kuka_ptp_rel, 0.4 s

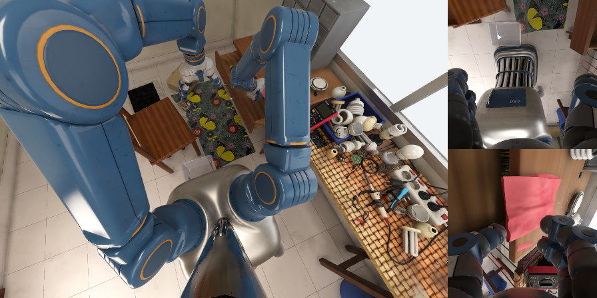R joints 7 51 -10 99 -85 56 146, 481 -421 186, 0 -73 -69, 2 -69 73, 36, tips 0 -30 116, 15 29 117, -15 30 117. L joints -47 42 -15 87 -7 64 128, 439 -88 387, 0 0 -100, 0 -100 0, 115, tips 0 72 116, 15 -71 117, -15 -71 117. Torso joints 120. Camera 33 -20 813, 34 -13 -93, -36 -93 0

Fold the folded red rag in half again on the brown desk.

R: PTP_REL {A1 -5.48, A2 16.54, A3 -6.26, A4 -6.94, A5 -4.72, A6 13.28, A7 13.68}
R: GRIP(31.9)
R: SET_thumb({thumb_x 0.0, thumb_y 1.3, thumb_z -0.3})
R: SET_middle({middle_x 0.0, middle_y -1.8, middle_z -0.3})
L: PTP_REL {A1 -0.07, A2 -0.08, A3 -0.01, A4 0.11, A5 -0.02, A6 -0.04, A7 0.06}
